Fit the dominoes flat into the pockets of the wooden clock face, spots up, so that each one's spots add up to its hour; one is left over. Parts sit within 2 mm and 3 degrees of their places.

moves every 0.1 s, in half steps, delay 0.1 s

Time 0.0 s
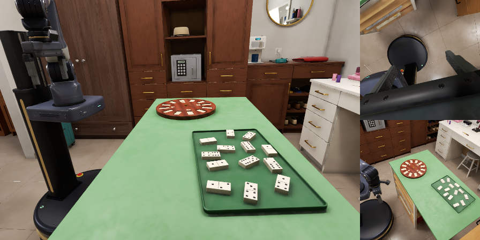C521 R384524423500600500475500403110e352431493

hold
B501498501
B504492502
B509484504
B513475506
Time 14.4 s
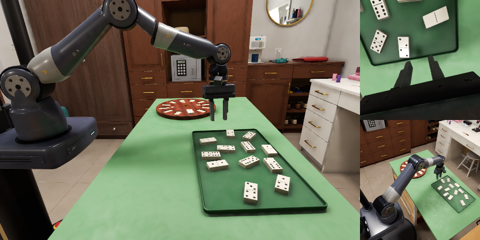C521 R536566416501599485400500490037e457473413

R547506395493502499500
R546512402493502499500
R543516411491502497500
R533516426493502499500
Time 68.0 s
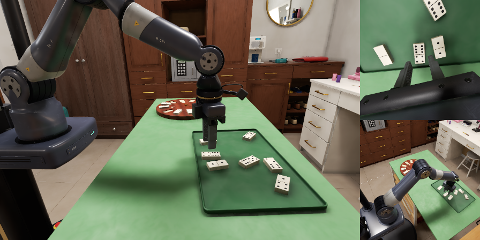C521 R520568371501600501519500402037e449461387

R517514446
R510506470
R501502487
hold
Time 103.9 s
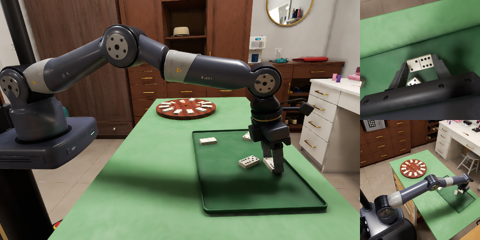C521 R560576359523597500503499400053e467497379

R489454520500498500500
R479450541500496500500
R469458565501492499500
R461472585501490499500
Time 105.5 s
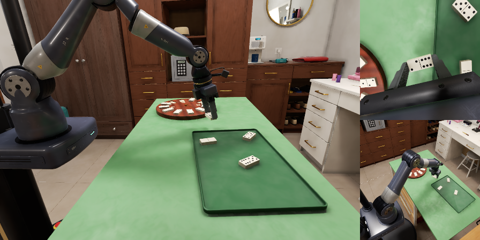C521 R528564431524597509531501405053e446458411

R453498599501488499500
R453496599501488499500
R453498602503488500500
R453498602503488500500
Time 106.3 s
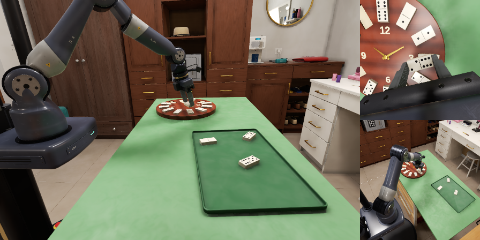C521 R507564478523596515549502413053e436456434

R454498601503488500500
R454498601503488500500
R453500599503488500500
R454506598503488500500
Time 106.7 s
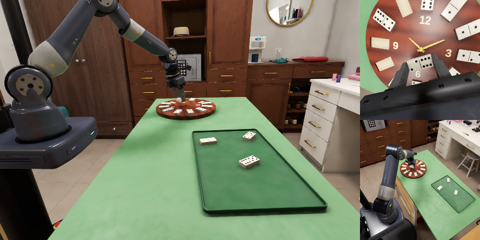C521 R498564498522596518556503417053e433458441

R458512591501490499500
R461514582501490499500
R471510558503492500500
R480506540503494500500
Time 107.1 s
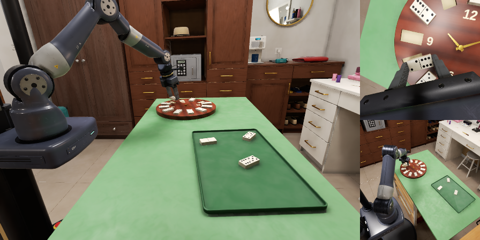C521 R489568518521596521562504422053e429464453

R490502518
R496500504
hold
hold
hold
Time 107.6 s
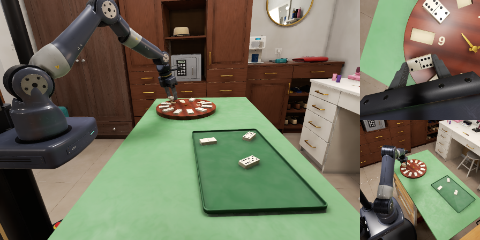C521 R488568521520595522563504423053e429465454

hold
R500498494
hold
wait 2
R499508499
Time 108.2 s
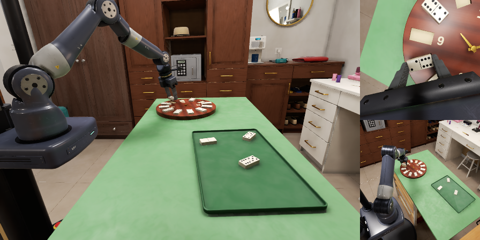C521 R488568520520595522563504423053e429465454

R499516499
R499516499
R500512497500500500500
R499506493497500500500
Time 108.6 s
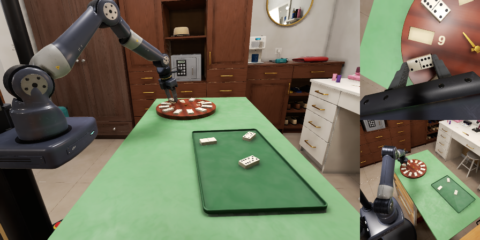C521 R488571520520596522563504423053e429466455

R500502492496500501500
R499500496493500501500
R500504497490502501500
R499504499492502503500
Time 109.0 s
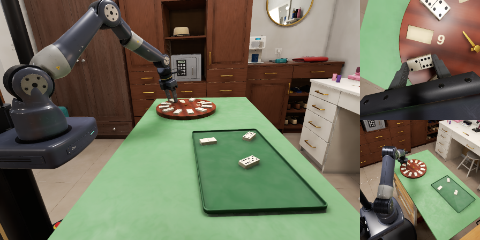C521 R488572520519596518563501422053e430467455

R500504500494500503500
hold
hold
R499500499501500499514
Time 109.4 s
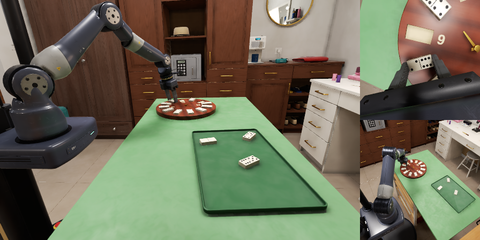C521 R488573520518597514563500422053e430469457

R499500499500500500509
R500498500500500500500
R500498500
R499496499
R499488499
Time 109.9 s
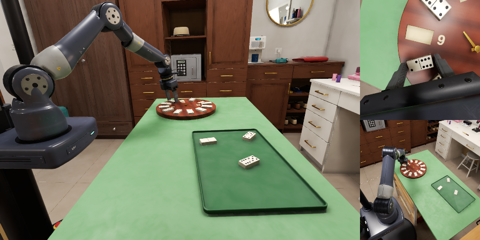C521 R488573520518597514563499422062e430469457

R499476496
R504470479
R512470456500502500500
R525478429
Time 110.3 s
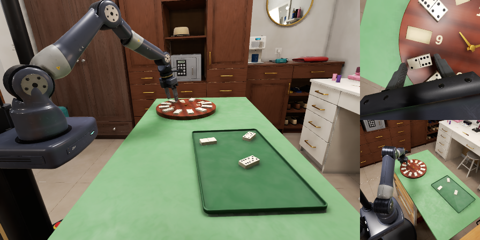C521 R489568517518597514563499422062e430465454

R532484411500502500475
R536492398501504499500
R536496395
R539498392500504500500
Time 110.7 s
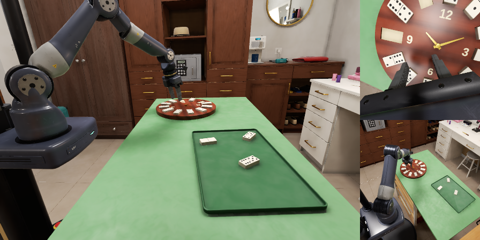C521 R495566501519597514561500421048e432460445

R537498394500504500500
R537498394
R537498391500504497500
R537498394
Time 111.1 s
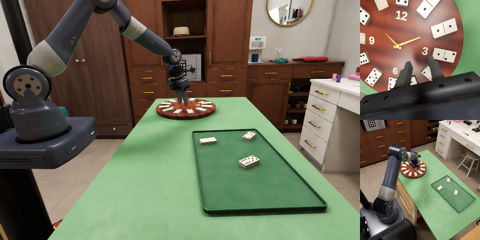C521 R504566477519597514559500420037e435456434

R537498394500504500500
R537498391500504500500
R537498391
R539498392501504499500
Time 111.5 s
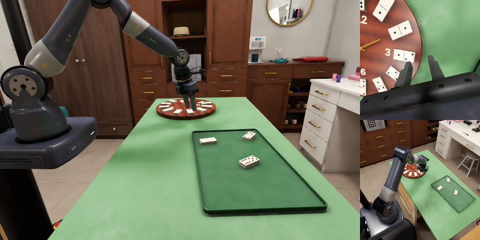C521 R512566455520597514557500418037e439454422

R539500392
R539498392499504499500
R537498394499504499500
R537498394
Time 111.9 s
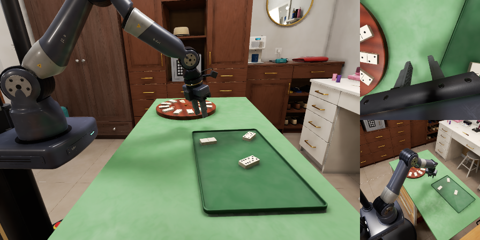C521 R522566428521597514555500416037e444456409

R537498391501504499500
R537498391
R537498394500504497500
R539500392499504499500
